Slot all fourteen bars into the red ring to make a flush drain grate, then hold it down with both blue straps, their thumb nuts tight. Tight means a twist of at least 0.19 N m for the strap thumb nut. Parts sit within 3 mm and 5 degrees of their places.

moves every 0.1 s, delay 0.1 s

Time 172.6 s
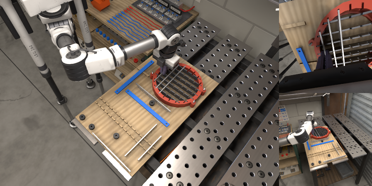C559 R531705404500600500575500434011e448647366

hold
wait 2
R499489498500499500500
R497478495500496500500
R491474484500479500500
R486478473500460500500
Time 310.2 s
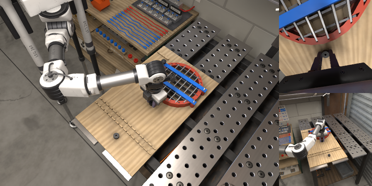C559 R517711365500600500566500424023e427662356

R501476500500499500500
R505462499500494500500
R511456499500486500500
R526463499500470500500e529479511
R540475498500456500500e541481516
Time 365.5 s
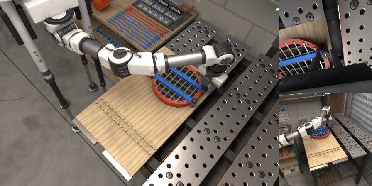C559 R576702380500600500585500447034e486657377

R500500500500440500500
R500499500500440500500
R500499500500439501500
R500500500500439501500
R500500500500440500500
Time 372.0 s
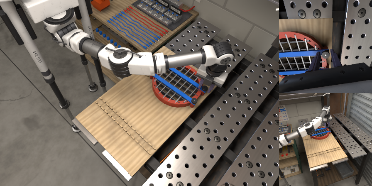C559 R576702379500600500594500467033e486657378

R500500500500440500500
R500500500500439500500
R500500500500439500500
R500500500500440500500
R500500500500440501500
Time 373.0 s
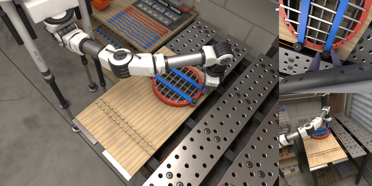C559 R576702379500600500517500599033e486658378

R500500500500504500467
R500500500500510500500
R500500500500529500500
R500500500500548500500
R500500500500558500500
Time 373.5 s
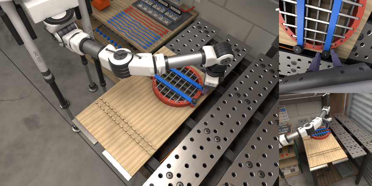C559 R576702379500600500545500590030e486658378

R500500500500560500500e500503500
R500500500500560499500
R500500500499560500500
R500500500499560500500
R500500500500561500500
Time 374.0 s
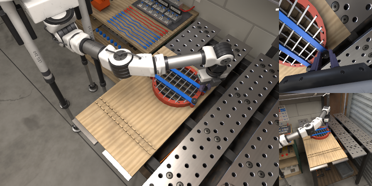C559 R576702379500600500600500503024e486658378

R500500500500561500500
R500500500499560500500
R500500500499560500500
R500500500499560500500
R500500500499560500500
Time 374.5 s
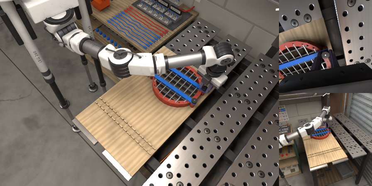C559 R576702379500600501548501413024e486657378

R500500500499560500500
R500500500499561500500
R500500500499561500500
R500500500499560500500
R500500500499560500500
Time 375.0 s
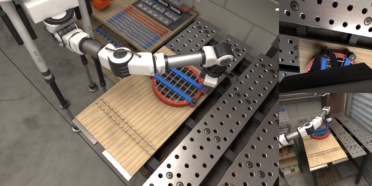C559 R576703379500600501445501417024e486656378

R500500500499560500500
R500500500499560501500
R500500500499561501500
R500500500499561501500
R500500500500560500500
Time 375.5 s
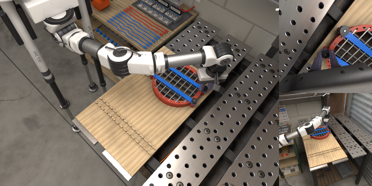C559 R576703379500600500401500511024e486655378

R500500500500560500500
R500500500500560500500
R500500501500556500500
R500500501500536500500
R500500500500514500500
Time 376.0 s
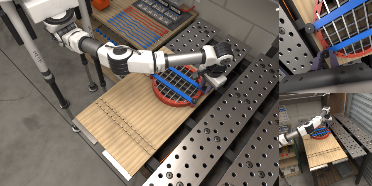C559 R576703379500600500458500591024e485654378

hold
hold
R500500500500497500510
R500500500500490500509
R500500501500471500500
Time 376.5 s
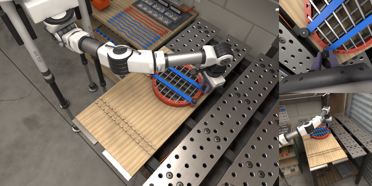C559 R576703379500600500460500592024e485654378

R500500500500452500500
R500501500500442500500
R500501500500440500500
R500500500500440500500
R500499500500440500500
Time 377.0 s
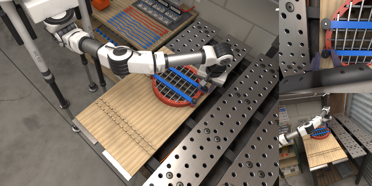C559 R576703380500600500403500525034e486655378

R500500500500440500500
R500500500500439500500
R500500500500439500500
R500500500500440500500
R500500500500440500500
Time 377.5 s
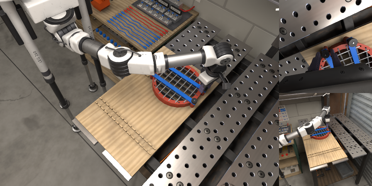C559 R576703380500600500433500426033e486656378

R500500500500440500500
R500500499500440500500
R500500499500440500500
R500500500500440500500
R500500501500440501500
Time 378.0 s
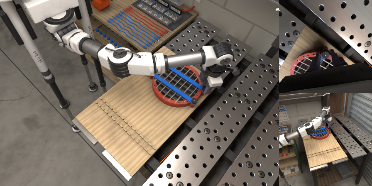C559 R576703379500600500535500406033e486657377

R500500500500440501500
R500500500501440500500
R500500500501440500500
R500500500500439500500
R501500500500439500500
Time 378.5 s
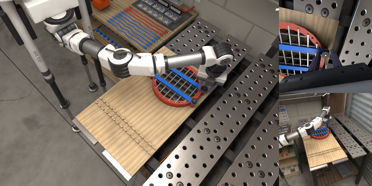C559 R576703379500600500599500487033e486657377

R500500500500440500500
R500500500500440500500
R500500500500440500500
R500500500500440501500
R500500500500444501500
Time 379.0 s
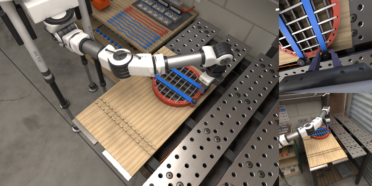C559 R576703379501600500557500582033e486658377

R500500500500464500500
R500500500500486500500
hold
hold
R500500500500504500467
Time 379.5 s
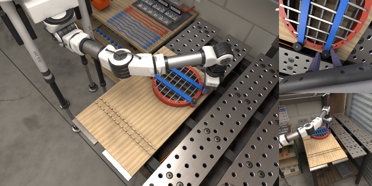C559 R576703379500600500517500599033e486658378

R500500500500510500500
R500500500500528500500
R500500500500547500500
R500500500500556500500
R500500500500558500500
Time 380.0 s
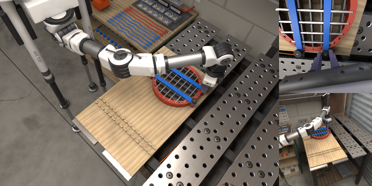C559 R576703379500600500562500579023e486658378

R500500501500559500500
R500500501500559500500e501502500
R500500501499558500500
R500500500499558500500
R500500500500559500500
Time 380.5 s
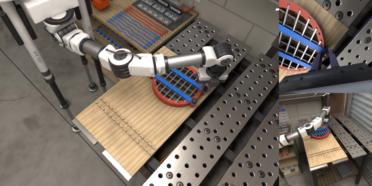C559 R576703379500600500599500485023e486658378

R500500501500559500500
R500500501500558500500
R500500501500558500500
R500500500499559500500
R500500500499559500500
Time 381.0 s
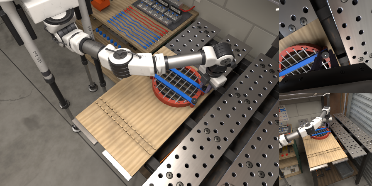C559 R576703379500600501535501406023e486657378

R500500500499558500500
R500500501499558500500
R500500500499559500500
R500500500499559500500
R500500500499558500500
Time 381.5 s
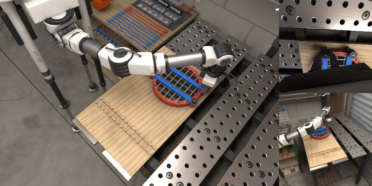C559 R576703379500600501435500424023e486656378

R500500500499558500500
R500500500499559500500
R500500500500556500500
R500500500500536500500
R500500500500515500500
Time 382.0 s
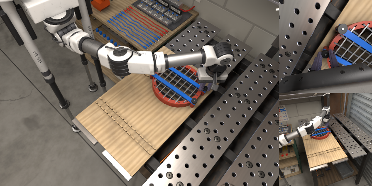C559 R576703380500600500401500512023e486655378

hold
hold
R500500500500502500511
hold
hold
hold
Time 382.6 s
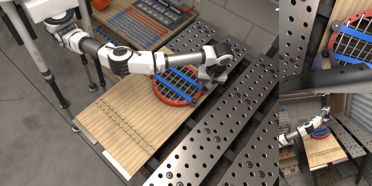C559 R576703380500600500401500517023e486655378

hold
hold
hold
hold
R500491500
R499480500
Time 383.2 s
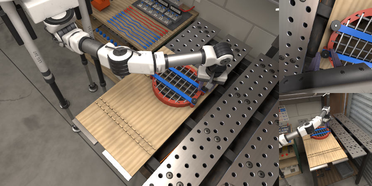C559 R576703379500600500402500518034e486654378

R493467502
R485460505
R476463508
R470472511e475486480
R474483509
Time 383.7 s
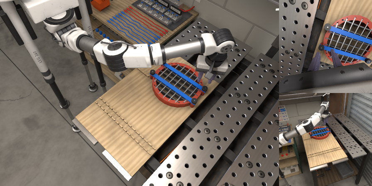C559 R569686382501600500402501518034e478645373

R481491507
R490497504
hold
hold
hold
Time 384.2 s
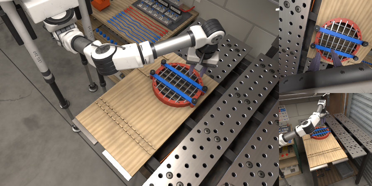C559 R562682384500600500402500518034e474644370

hold
hold
hold
hold
hold
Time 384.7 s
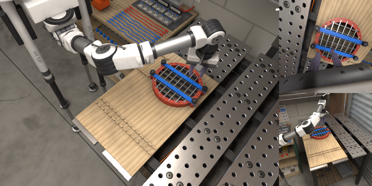C559 R562682384500600500402500518034e474644370

hold
hold
hold
hold
hold
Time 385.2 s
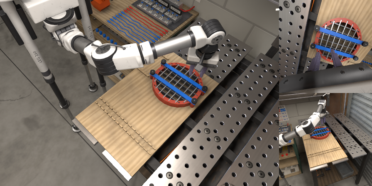C559 R562682384500600500402500518034e474644370

done
